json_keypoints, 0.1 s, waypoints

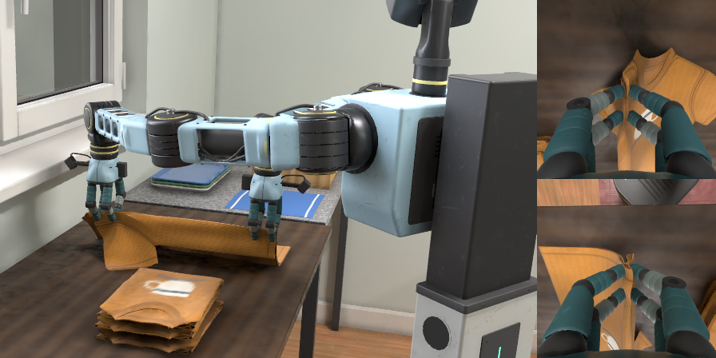R 354 124 99, 4 -4 -100, -66 75 -6, 0, tips 18 -7 131, 19 10 131, -19 10 132, -19 -7 131. L 623 361 97, 3 -5 -100, 66 -75 6, 2, tips 19 9 131, 19 -9 130, -19 -11 128, -19 7 128. Base. Camera -834 1040 602, 77 -59 -25, -60 -80 6
{"right": {"points": [349.1, 129.0, 218.6, 360.5, 116.5, 99.4, 347.2, 131.6, 98.2], "thumb": [18.2, -6.6, 130.9], "index": [18.6, 9.8, 131.1], "middle": [-18.6, 9.9, 131.6], "ring": [-18.6, -7.1, 131.2]}, "left": {"points": [618.7, 366.9, 216.9, 629.9, 352.5, 97.8, 615.7, 368.6, 96.4], "thumb": [18.7, 8.7, 130.6], "index": [18.6, -9.0, 130.5], "middle": [-18.6, -10.9, 128.1], "ring": [-18.6, 6.9, 128.1]}, "base": [0.0, 0.0, 0.000]}

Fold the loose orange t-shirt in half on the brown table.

{"right": {"points": [351.3, 127.8, 231.9, 365.5, 111.3, 113.5, 352.2, 126.1, 111.5], "thumb": [18.4, 15.9, 117.2], "index": [18.6, -24.0, 109.4], "middle": [-18.6, -25.2, 108.4], "ring": [-18.6, 26.4, 108.4]}, "left": {"points": [618.3, 367.0, 229.6, 632.3, 350.1, 111.2, 619.1, 364.9, 109.2], "thumb": [18.6, -14.0, 117.9], "index": [18.6, 23.1, 109.0], "middle": [-18.6, 13.0, 114.6], "ring": [-18.6, -17.3, 112.4]}, "base": [0.4, -0.1, -0.001]}
